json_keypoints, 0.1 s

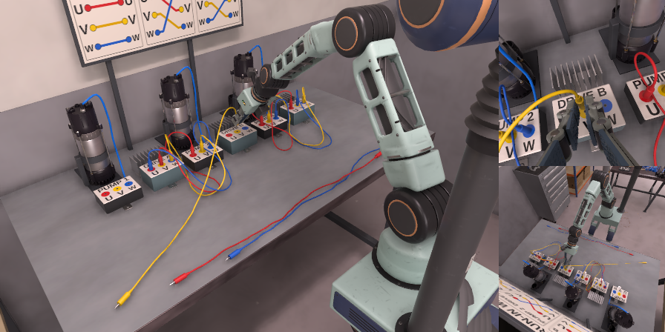R 735 -99 111, 68 -3 -74, -4 -100 1, 11. Base. Camera -204 596 715, 65 -51 -56, -63 -77 -4
{"arm": {"points": [653.4, -94.9, 199.2, 735.2, -83.4, 110.8, 734.0, -114.3, 111.1]}, "base": [0.0, 0.0, 0.000]}

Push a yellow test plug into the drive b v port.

{"arm": {"points": [652.8, -94.6, 197.4, 734.3, -88.4, 108.9, 733.6, -108.4, 109.2]}, "base": [0.0, 0.2, 0.000]}
